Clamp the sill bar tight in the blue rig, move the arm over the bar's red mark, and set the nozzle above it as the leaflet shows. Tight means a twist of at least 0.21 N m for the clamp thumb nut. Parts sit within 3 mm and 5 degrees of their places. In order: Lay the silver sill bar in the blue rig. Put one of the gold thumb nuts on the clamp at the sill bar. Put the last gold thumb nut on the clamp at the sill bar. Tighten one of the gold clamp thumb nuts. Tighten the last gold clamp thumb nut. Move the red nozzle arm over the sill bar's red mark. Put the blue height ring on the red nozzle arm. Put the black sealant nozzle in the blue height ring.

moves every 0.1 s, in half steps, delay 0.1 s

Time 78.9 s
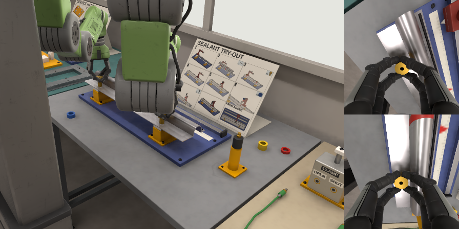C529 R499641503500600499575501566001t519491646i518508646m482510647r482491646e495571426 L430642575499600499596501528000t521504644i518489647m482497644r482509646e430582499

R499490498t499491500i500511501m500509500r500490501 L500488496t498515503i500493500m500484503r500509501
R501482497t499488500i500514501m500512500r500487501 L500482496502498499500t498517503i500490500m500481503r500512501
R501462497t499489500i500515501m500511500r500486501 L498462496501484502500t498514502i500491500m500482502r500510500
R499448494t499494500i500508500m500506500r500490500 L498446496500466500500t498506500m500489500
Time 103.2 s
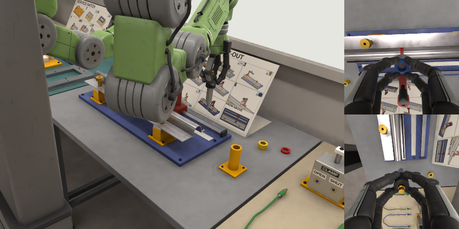C529 R537601487500600500576501565006t519489645i518511645m482510645r482489645e508558419 L488621533499600499436500577007t519512644i518488644m482490644r482512645e441577474

hold
hold
L499498498t499497499i500507497m500505498r500492497
Lt499505501i500498500m500496501r500502500
L499494498t499513502i500488502m500486503r500512502
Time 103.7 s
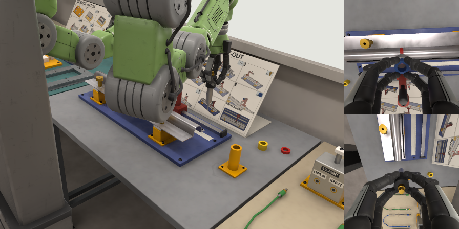C529 R537601487500600500576501565006t519489645i518511645m482510645r482489645e508558419 L488621533499600499436500577008t519512645i518488644m482490644r482512645e441577474

R497496499 L498490496t500515502i500484502m500483503r500515502
R483492510 L498470496t500512501i500485501m500484501r500515501
R465488528 L493454499t500505500i500493500m500492500r500507500
R446486546 L474456515i500498500m500497500
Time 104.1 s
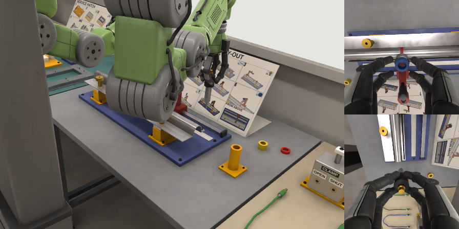C529 R534600490500600499576501565006t519489645i518511645m482510645r482489645e507556420 L487616533500600500436500577040t519528647i518472646m482472646r482528646e441574475

R436484560 L450472535
R427482566 L427488555
R425480565e481480553 L414498566m500501500
R424478563i501488495m501490496r501510496e479480552 L404504568e485488525
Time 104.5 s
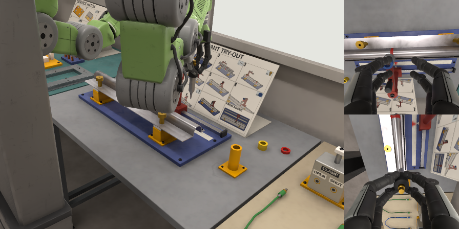C529 R519597503500600499576501565005t519489645i518511645m482510645r482489645e503552430 L474613543500600499436501577040t518528646i518472646m482471647r482528646e439571478

R427476561e478474555 L403504566
R427476564e475470559 L402504565
R427478566i501488495m501491496r501511496 L406504563
R426478569i501488495m501491496r501511496 L415504559
